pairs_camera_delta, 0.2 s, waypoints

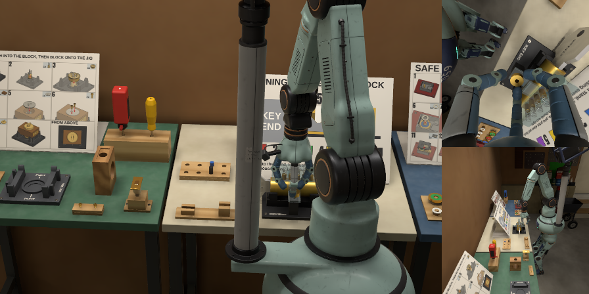R 185 104 1858, -1 89 46, 5 -46 89, 33, tips 0 -25 147, 21 12 147, -19 16 146. Base. Camera 1163, 1 -85 -53

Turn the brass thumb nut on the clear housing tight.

position x=+6 y=+3 z=+3 rotation rx=-1.0 ry=+0.0 rz=+0.0 grip=+1 thumb thumb_x=+0 thumb_y=+0 thumb_z=+0 index index_x=+0 index_y=+0 index_z=+0 middle middle_x=-2 middle_y=-3 middle_z=+1 | base forward=+0 left=+0 turn_left=+0.0
